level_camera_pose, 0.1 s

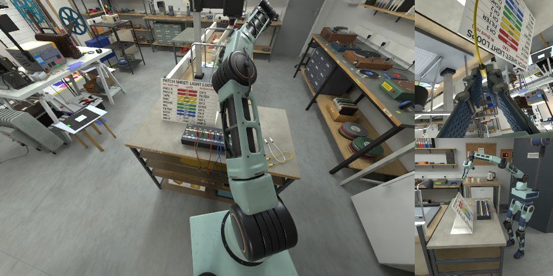R 75 306 801, -46 77 45, -70 0 -71, 10. Base. Camera 1588, 0 76 65, 100 0 0
R519577450454577545430500429010 B500500500

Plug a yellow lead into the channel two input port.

R519577450454577545430500429000 B497491500
